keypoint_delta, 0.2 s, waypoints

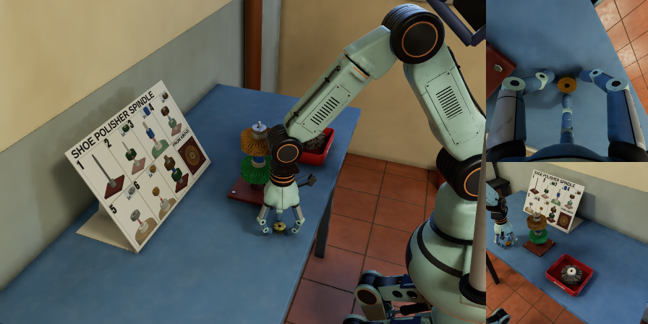R 93 794 839, 0 100 0, -3 0 -100, 47, tips 0 -31 146, 27 16 147, -27 16 147. Camera 815, 0 58 82, 100 0 0

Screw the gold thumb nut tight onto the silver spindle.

R500503500499500504499500495t500500500i500500500m500500500
